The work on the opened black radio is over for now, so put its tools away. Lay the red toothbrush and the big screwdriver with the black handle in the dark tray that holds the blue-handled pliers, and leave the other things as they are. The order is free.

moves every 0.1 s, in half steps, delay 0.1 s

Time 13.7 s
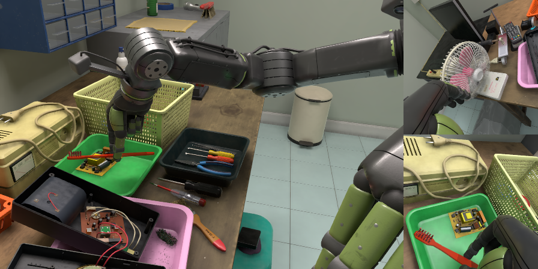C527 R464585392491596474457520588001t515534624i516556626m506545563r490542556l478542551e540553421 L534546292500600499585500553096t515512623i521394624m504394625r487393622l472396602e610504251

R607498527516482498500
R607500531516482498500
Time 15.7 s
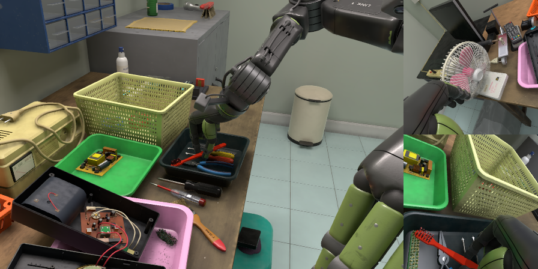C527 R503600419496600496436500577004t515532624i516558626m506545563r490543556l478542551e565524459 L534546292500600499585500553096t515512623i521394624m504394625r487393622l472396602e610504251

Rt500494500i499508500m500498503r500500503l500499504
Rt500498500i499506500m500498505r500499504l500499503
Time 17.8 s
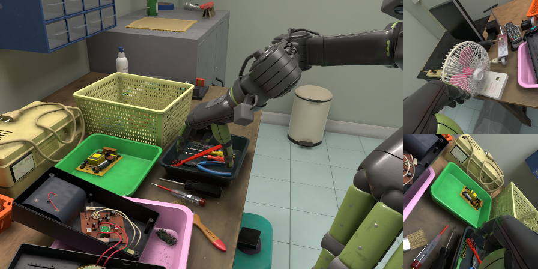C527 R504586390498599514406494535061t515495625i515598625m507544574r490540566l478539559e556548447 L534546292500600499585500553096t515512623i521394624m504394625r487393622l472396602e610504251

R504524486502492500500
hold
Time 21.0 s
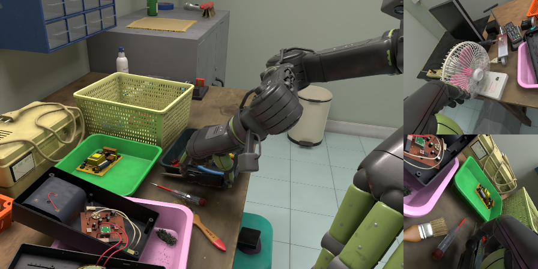C527 R505593388502596527405493530050t516502625i515590626m507544564r490541557l478541551e553557440 L534546292500600499585500553096t515512623i521394624m504394625r487393622l472396602e610504251

R502468500
Rr499501499
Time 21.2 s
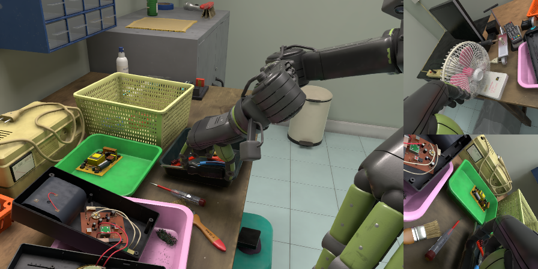C527 R505590388502596527405493530050t515502625i515590626m507545563r490542557l478542551e552556440 L534546292500600499585500553096t515512623i521394624m504394625r487393622l472396602e610504251

R502496500
hold
R502496502500502502500
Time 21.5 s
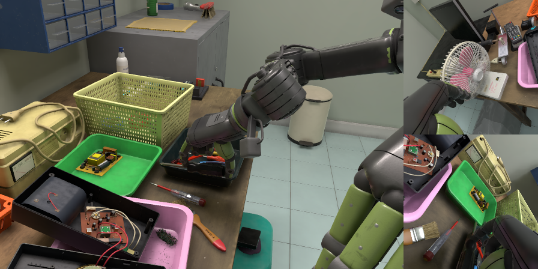C527 R505589388502596527405493530050t515502625i515590626m507545563r490542556l478542551e552556440 L534546292500600499585500553096t515512623i521394624m504394625r487393622l472396602e610504251

R506496514498514506500
R509494530496526512500e506486516
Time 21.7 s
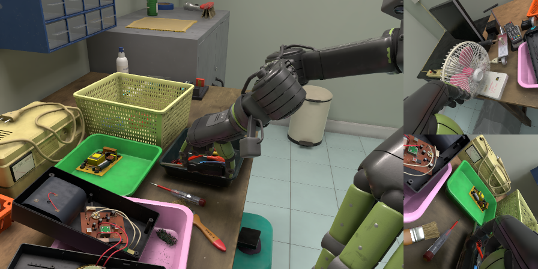C527 R505589388501596527405493530050t515502625i515590626m507545563r490542556l478542551e552556440 L534546292500600499585500553096t515512623i521394624m504394625r487393622l472396602e610504251

R511494538494532514500e505468522
R511494538494534514500e503458526
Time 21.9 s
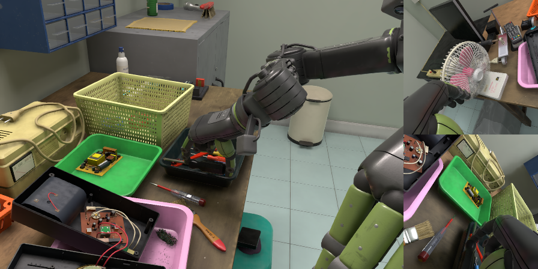C527 R506589392499597525410489542050t515502625i515590626m507545563r490542556l478542551e553552443 L534546292500600499585500553096t515512623i521394624m504394625r487393622l472396602e610504251

R511494538494534512500e501450524
R511496538494534512500e501448522
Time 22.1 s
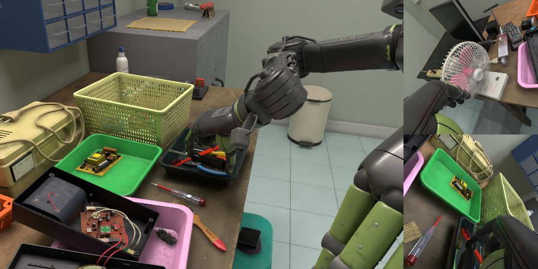C527 R507589396497597523417485553050t515502625i515590626m507545563r490542556l478542551e553547445 L534545292500600499585500553096t515512623i521394624m504394625r487393622l472396602e610504251

R511498538494534514500e503456518
R513500538494534514500e504462516
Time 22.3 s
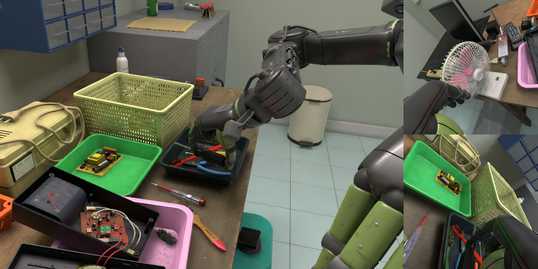C527 R508589399496598521423484561050t515502625i515590626m507545563r490542556l478542551e553544446 L534546292500600499585500553096t515512623i521394624m504394625r487393622l472396602e610504251

R513506538494534512500e504472510
R511514534494532512500e504484506
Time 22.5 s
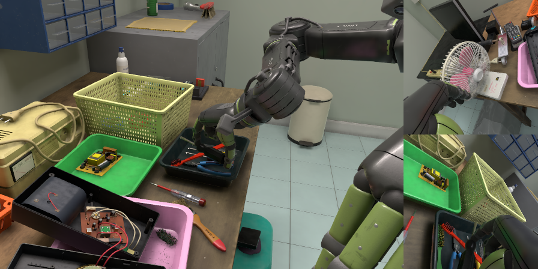C527 R509589403493598520432481571050t515502625i515590626m507545563r490542556l478542551e553540448 L534546292500600499585500553096t515512623i521394624m504394625r487393622l472396602e610504251

R509524526496526510500e504496506
R507532518498520508500e500506498
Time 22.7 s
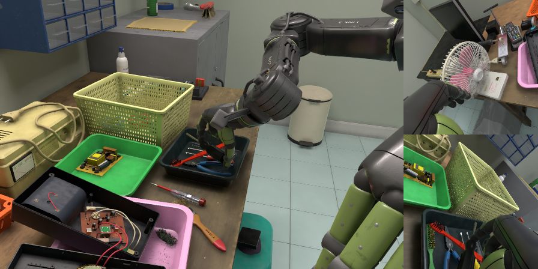C527 R510591407491598518442480579050t515502625i515590626m507545563r490542556l478542551e554538449 L534546292500600499585500553096t515512623i521394624m504394625r487393622l472396602e610504251

R504532508498512504500
R504526500
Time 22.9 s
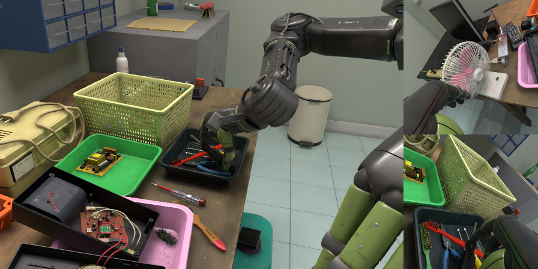C527 R510595409490598518449479583050t515502625i515590626m507545563r490542556l478542551e554539449 L534546292500600499585500553096t515512623i521394624m504394625r487393622l472396602e610504251

R504514498500500500500t501515501r500501500
hold
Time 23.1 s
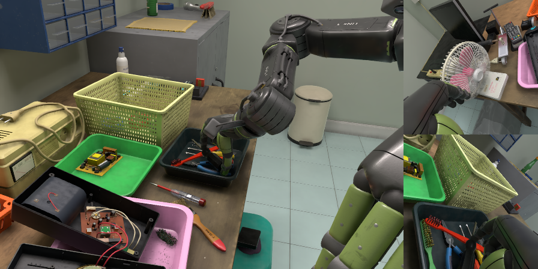C527 R510599409490598518451480585050t515502625i515590626m507545563r490542556l478542551e554540448 L534546292500600499585500553096t515512623i521394624m504394625r487393622l472396602e610504251

hold
hold
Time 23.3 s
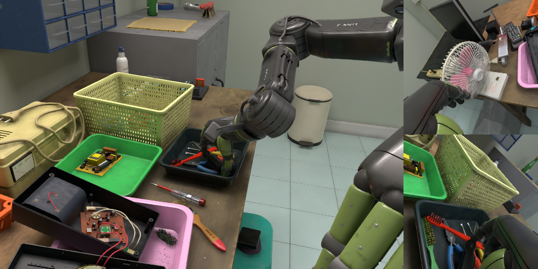C527 R510599409490598518451479585050t515502625i515590626m507545563r490543556l478542551e554540448 L534546292500600499585500553096t515512623i521394624m504394625r487393622l472396602e610504251

R502498500t501511500i500489500
Rt500504500i500496500
Rt500499500i500501500
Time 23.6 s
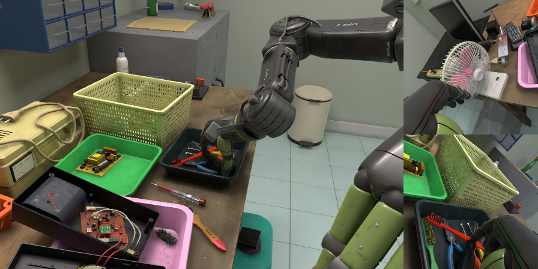C527 R510599409490598518451479584051t515502625i515591626m507545563r490543556l478542551e554540448 L534546292500600499585500553096t515512623i521394624m504394625r487393622l472396602e610504251

Rt500497500i500503500
hold
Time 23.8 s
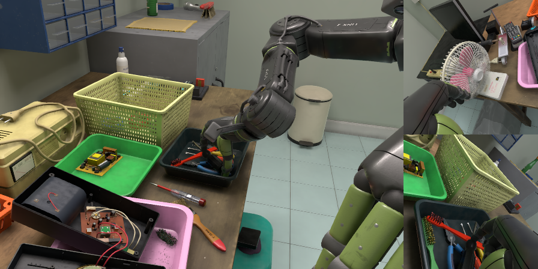C527 R510599409490598518451479584052t515501625i515592626m507545563r490543556l478542551e554540448 L534546292500600499585500553096t515512623i521394624m504394625r487393622l472396602e610504251

hold
Rt500498500
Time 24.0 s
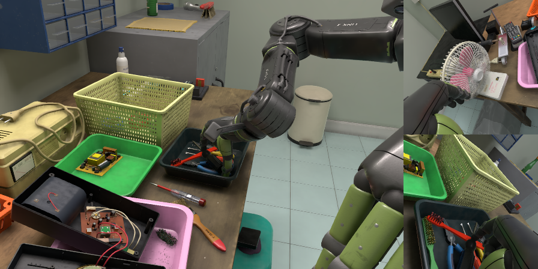C527 R510599409490598518451479584054t515500625i515593626m507545563r490543556l478542551e554540448 L534546292500600499585500553096t515512623i521394624m504394625r487393622l472396602e610504251

hold
R502494498
R502472498t501499500
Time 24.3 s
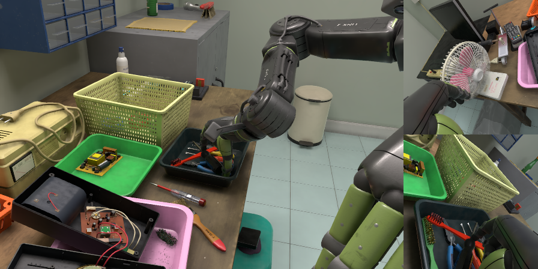C527 R510599409490598518451479584055t515499625i515594626m507545563r490543556l478542551e554540448 L534546292500600499585500553096t515512623i521394624m504394625r487393622l472396602e610504251

R502450498e500476506
R502444498500498500500i500503500m500499504r500499502l500499501e498462506
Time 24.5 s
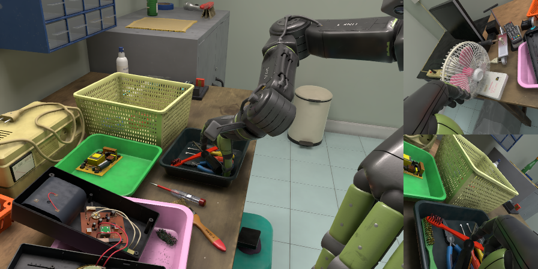C527 R510597409490598518451479584056t515498625i515594626m507545563r490543556l478542551e554539448 L534546292500600499585500553096t515512623i521394624m504394625r487393622l472396602e610504251

R504450498500496500500t500499500m500500506r500498506l501498505e500462508
R506454498500496500500t500498500i501503500m500500506r500499504l500499504e500464506
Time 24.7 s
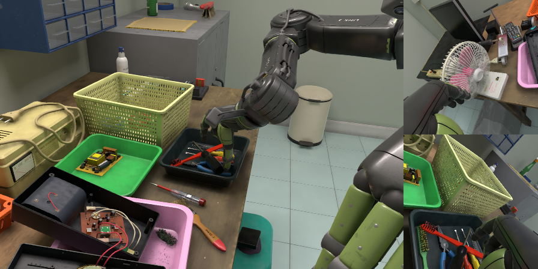C527 R510591409490598518450479584056t515498625i515595626m507545564r490543557l478541551e554535449 L534546292500600499585500553096t515512623i521394624m504394625r487393622l472396602e610504251

R506454498500496500500m500500506r500497504l500499503e500462506
R506456496500494500500i500501500m500499505r500498504l500500502e502462504 Le498498502
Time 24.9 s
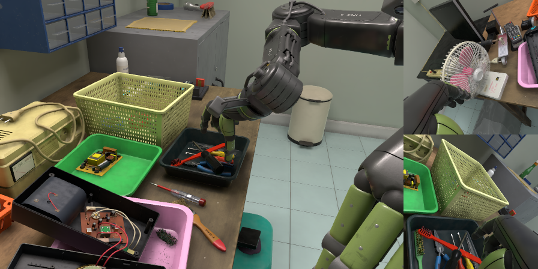C527 R511586409489598518448479583058t515497625i515597626m507545569r490541561l478540555e554532449 L534546292500600499585500553096t515512623i521394624m504394625r487393622l472396602e610504251

R510460494500494500500e502464502 Le500500502
R514460494500496500500l501500502e502466502 Le500502502
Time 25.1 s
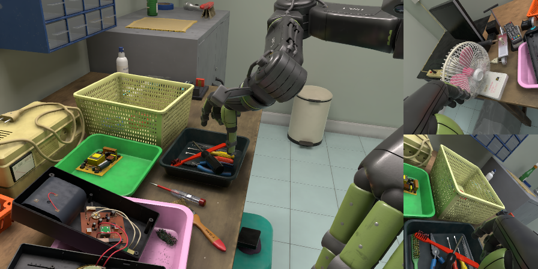C527 R511581408489598517446480582059t515496625i515598626m507544573r490539564l478540556e554526450 L534546292500600499585500553096t515512623i521394624m504394625r487393622l472396602e610504251

R514458492500496500500t500500499r500501502e504466502
R514460492500494500500l500500502e506464502
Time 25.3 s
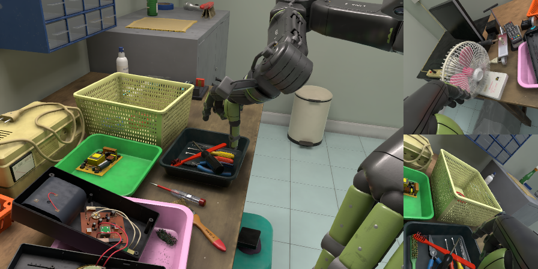C527 R512578408489598517445480581059t515496625i515598626m507544574r490539564l478540557e554524450 L534546292500600499585500553096t515512623i521394624m504394625r487393622l472396602e610504251

R514462492500494502500m500500501l500500502e506464502
R518458489500494502500e506462498
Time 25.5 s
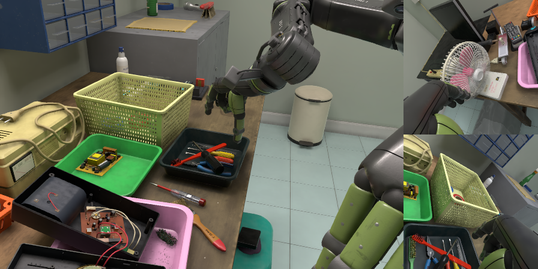C527 R514573407488598516443480579059t515496624i515598626m507543574r490540566l478540559e555518450 L534546292500600499585500553096t515512623i521394624m504394625r487393622l472396602e610504251

R524452485500492500500e506456494
R520460487e506468496
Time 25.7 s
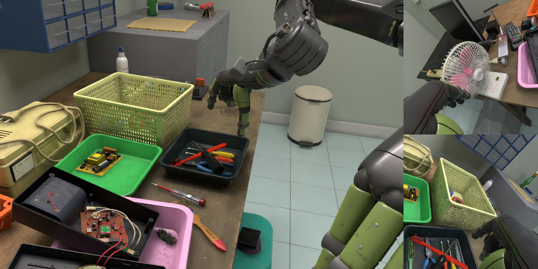C527 R515570406487598516442479578059t515496624i515598626m507543574r490540566l478540559e556516450 L534546292500600499585500553096t515512623i521394624m504394625r487393622l472396602e610504251

hold
R502496498
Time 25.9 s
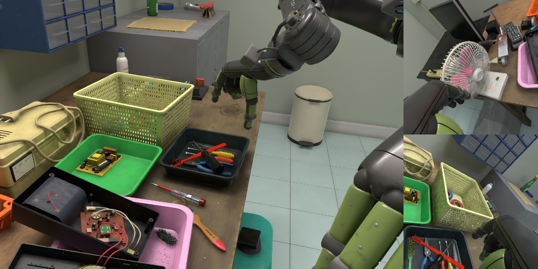C527 R518565404487598516439479577059t515496624i515598626m507543575r490540566l478540559e556512450 L534546292500600499585500553096t515512623i521394624m504394625r487393622l472396602e610504251

hold
hold
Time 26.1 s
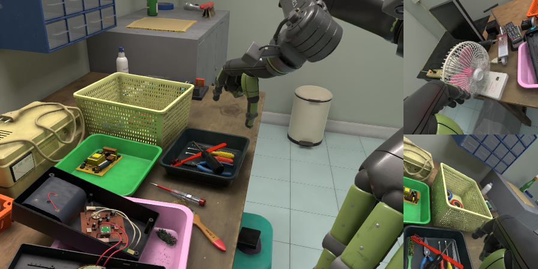C527 R517565404487598516439480577059t515496624i515598626m507543575r490540566l478540559e556512450 L534546292500600499585500553096t515512623i521394624m504394625r487393622l472396602e610504251

hold
hold
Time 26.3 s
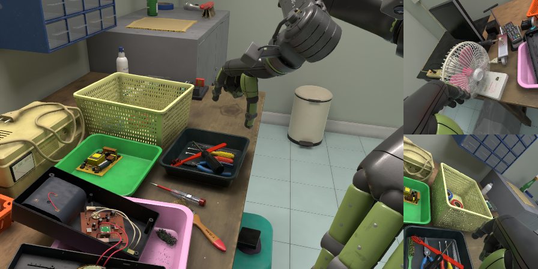C527 R517565404487598516440480577059t515496624i515598626m507543575r490540566l478540559e556512450 L534546292500600499585500553096t515512623i521394624m504394625r487393622l472396602e610504251

hold
hold
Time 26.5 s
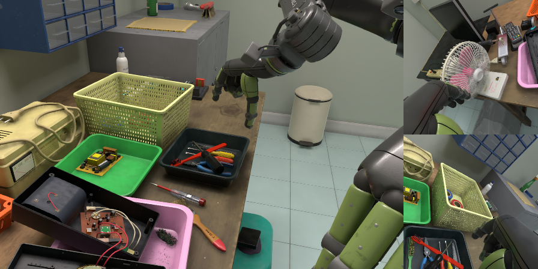C527 R517565404487598516440480577059t515496624i515598626m507543575r490540566l478540559e556512450 L534546292500600499585500553096t515512623i521394624m504394625r487393622l472396602e610504251

hold
hold
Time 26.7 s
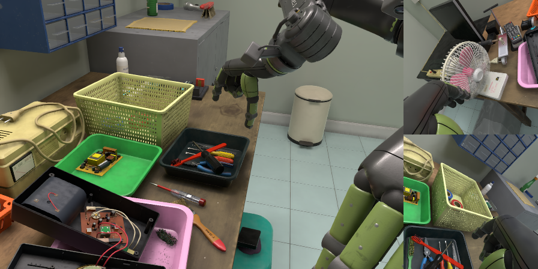C527 R517565404487598516440480577059t515496624i515598626m507543575r490540566l478540559e556512450 L534546292500600499585500553096t515512623i521394624m504394625r487393622l472396602e610504251

hold
hold
